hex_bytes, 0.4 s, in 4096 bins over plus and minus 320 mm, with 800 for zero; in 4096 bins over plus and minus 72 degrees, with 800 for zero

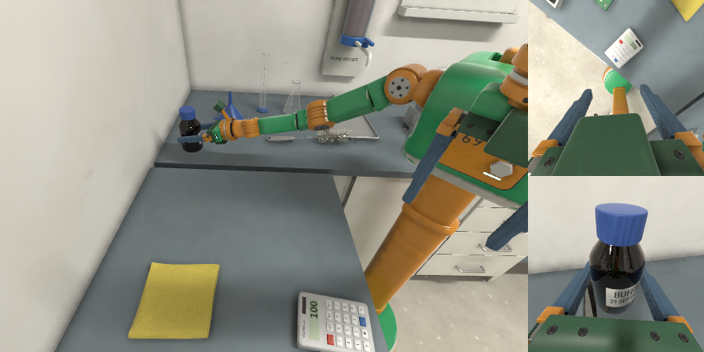R -227 459 719, -93 29 24, 26 3 97, 70. L 229 212 190, 0 100 0, -71 0 70, 80. Camera 1416, 4 66 75, 100 -6 0

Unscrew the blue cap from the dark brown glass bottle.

77A7086648CB7F47CC4117A489689D7FA7FE859000
